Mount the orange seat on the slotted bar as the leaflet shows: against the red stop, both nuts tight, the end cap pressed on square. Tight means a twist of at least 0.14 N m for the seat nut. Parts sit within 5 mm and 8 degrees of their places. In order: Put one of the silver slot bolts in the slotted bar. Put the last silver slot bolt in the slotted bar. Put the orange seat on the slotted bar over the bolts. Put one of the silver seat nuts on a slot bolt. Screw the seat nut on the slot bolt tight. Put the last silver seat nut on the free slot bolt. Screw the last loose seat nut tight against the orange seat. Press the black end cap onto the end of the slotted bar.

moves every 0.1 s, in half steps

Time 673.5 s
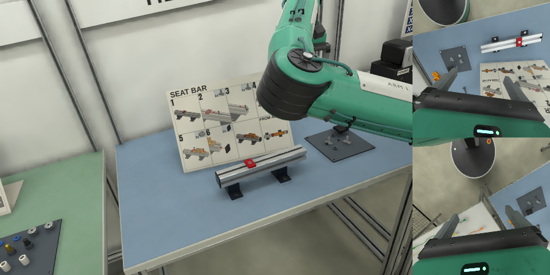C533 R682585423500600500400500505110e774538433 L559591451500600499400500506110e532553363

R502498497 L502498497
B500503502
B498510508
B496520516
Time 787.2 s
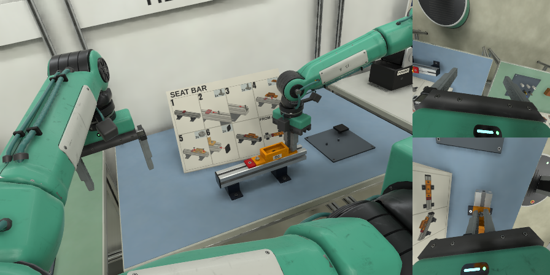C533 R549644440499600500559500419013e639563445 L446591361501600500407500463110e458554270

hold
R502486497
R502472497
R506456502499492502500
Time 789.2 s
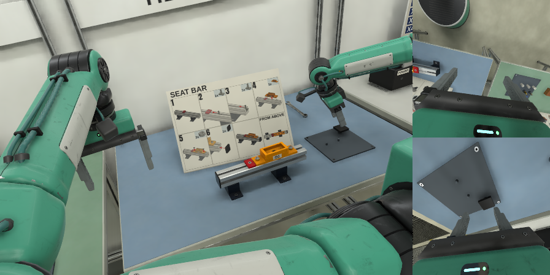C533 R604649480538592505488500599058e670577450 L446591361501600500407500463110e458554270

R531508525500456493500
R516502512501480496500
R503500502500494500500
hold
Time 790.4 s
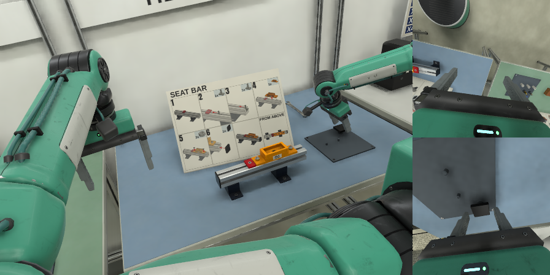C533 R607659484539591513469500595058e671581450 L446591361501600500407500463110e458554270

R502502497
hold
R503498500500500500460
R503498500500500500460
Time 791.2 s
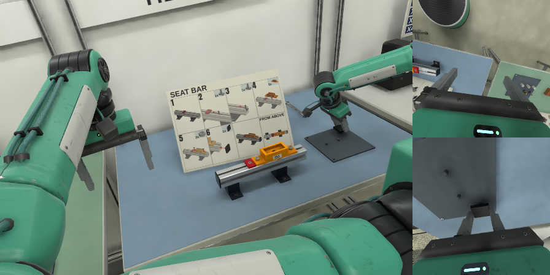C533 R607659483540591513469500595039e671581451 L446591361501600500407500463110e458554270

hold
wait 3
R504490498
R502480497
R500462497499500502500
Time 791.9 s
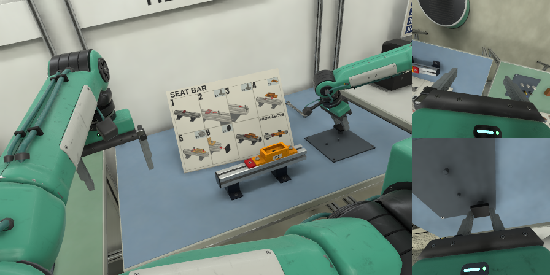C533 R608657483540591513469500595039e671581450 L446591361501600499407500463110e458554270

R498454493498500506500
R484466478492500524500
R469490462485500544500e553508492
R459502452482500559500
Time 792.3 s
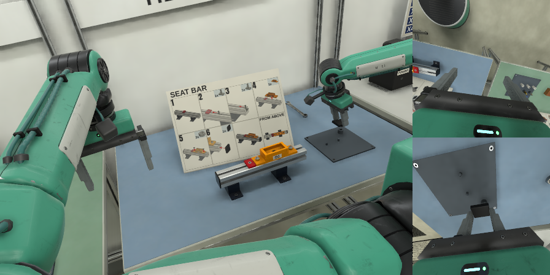C533 R603651479523597508469500595039e679579449 L446591361501600500407501463110e458554270

R450506446478500566500
R449504445477500568500
R450502443477500568500
R448500442477500568500
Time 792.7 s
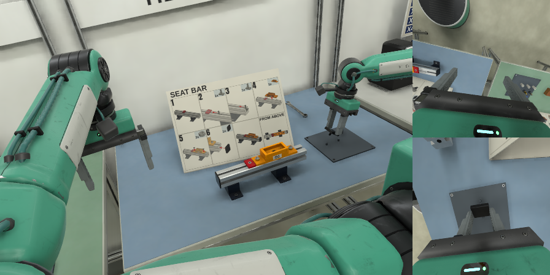C533 R592652467474596491469500595039e695590445 L446591361501600500407500463110e458554270

R450498443477500568500
R452496444477500568500e551570471
R453494445477500568500e543574469
R455492449480500565500e530580470
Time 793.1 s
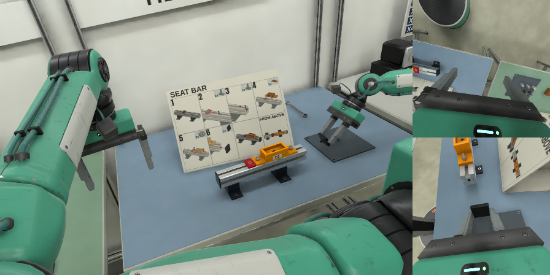C533 R581651455432569477468500595039e707604439 L446591361501600500407500463110e458554270

R456496452482502559500
R456502462487502540500
R457510473495500521500
R466510482498500509500
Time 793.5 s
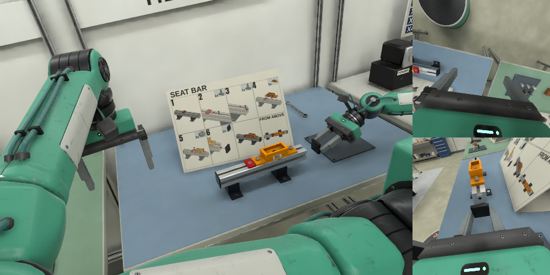C533 R572651447415544472469500595039e707619435 L446591361501600500407500463110e458554270

R478508489
hold
R501500498
hold
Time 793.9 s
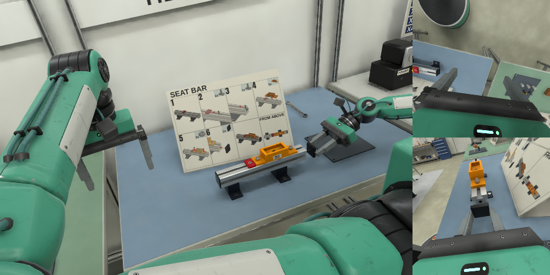C533 R568653446414542472469500595039e705620436 L446591361501600500407500463110e458554270

hold
R501498498
R497498498
R492496497
R490496497
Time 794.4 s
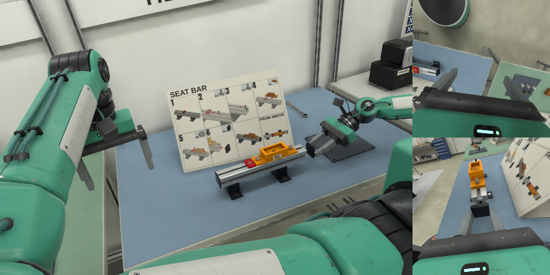C533 R567652445414542472469500595039e704620437 L446591361501600500407500463110e458554270

R490496497
R491498496499502502500
R492498494
R492498494
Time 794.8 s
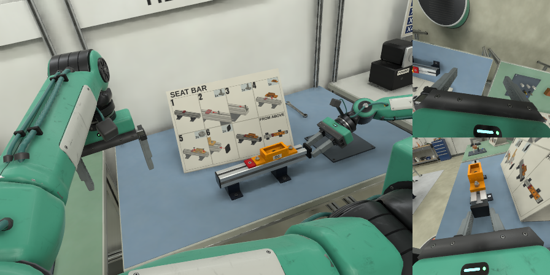C533 R565652445413541472470500595039e702620437 L446591361501600500407500463110e458554270

R492498497
R492498497
R492498494
R492498494
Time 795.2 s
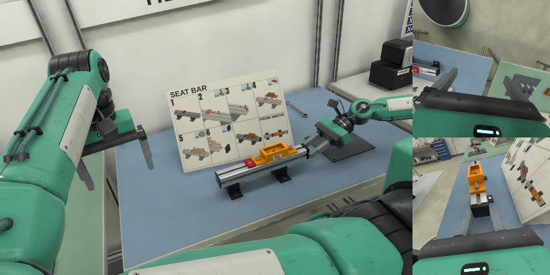C533 R562652444413541472470500595039e700620438 L446591361501600500407500463110e458554270

R489498494
R486498492
R483498493
hold
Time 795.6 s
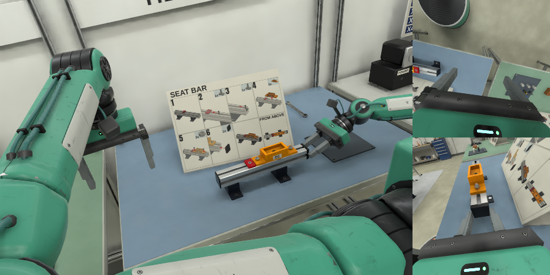C533 R562652444414542472469500595039e699620439 L447591361500600499407500464110e458554270

hold
hold
R494498495
R503498500
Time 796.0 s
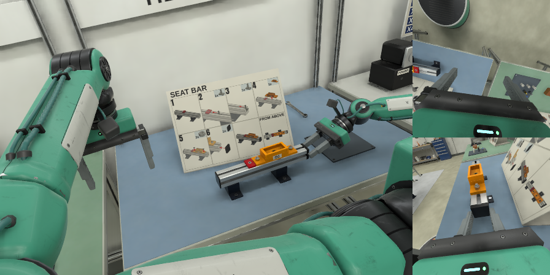C533 R562652444413542472469500595039e699620439 L446591361501600499407500463110e458554270

R506498499
hold
hold
hold
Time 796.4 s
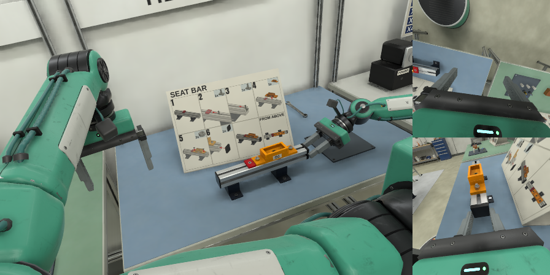C533 R562652444413541472469500595039e700620438 L446591361501600500407500463110e458554270

hold
hold
R506500499500500500515
hold
hold
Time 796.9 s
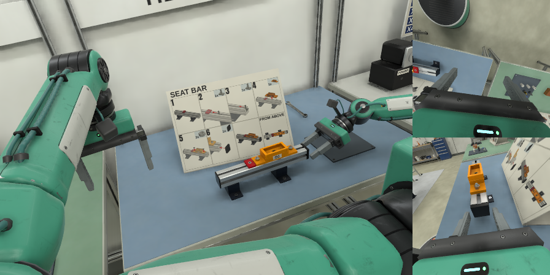C533 R562652444414542472469500595054e700620438 L446591361501600500407500463110e458554270

hold
R509496502
R521492505
R537472510502500494500
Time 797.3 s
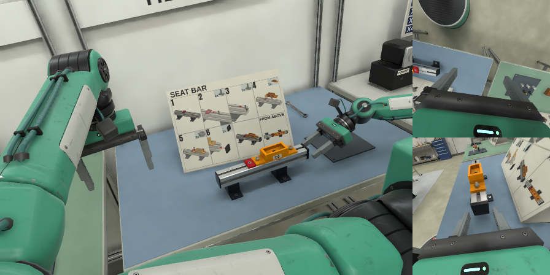C533 R565652445414542472469500595054e702620437 L446591361501600500407500463110e458554270

R553444516507500480500e530424507
R557422517511500468500
R555414516512500464500
R546424515511500466536
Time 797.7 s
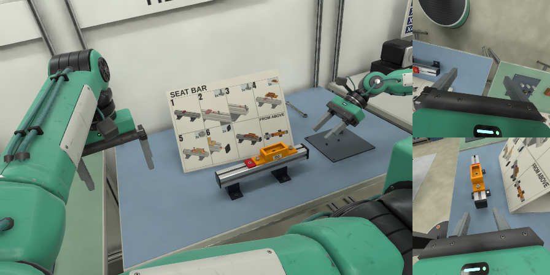C533 R576637448424560476469500595054e708601439 L446591361501600500407500463110e458554270

R533446509508500476500
R519470504504500485500
R509488502
hold
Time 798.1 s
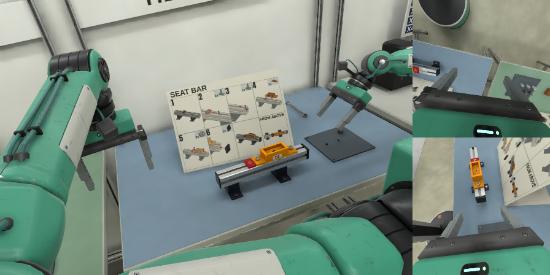C533 R581629450432570478469500595090e708593439 L446591361501600500407500463110e458554270

hold
hold
hold
hold
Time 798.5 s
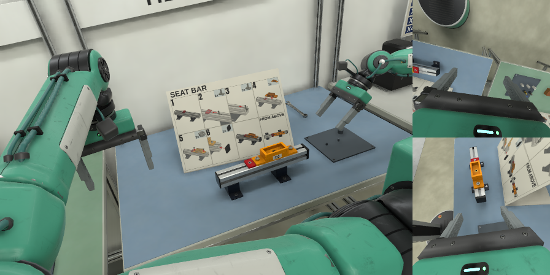C533 R581629450432570478469500595090e708593439 L446591361501600500407500463110e458554270

hold
hold
hold
hold
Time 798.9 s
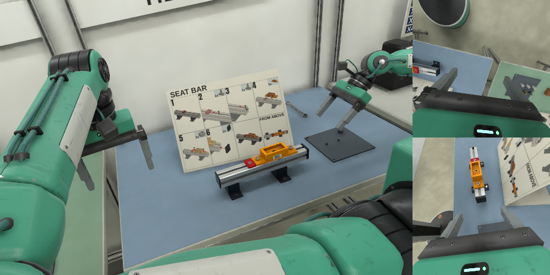C533 R581629450432570478469500595090e708593439 L446591361501600500407500463110e458554270

done
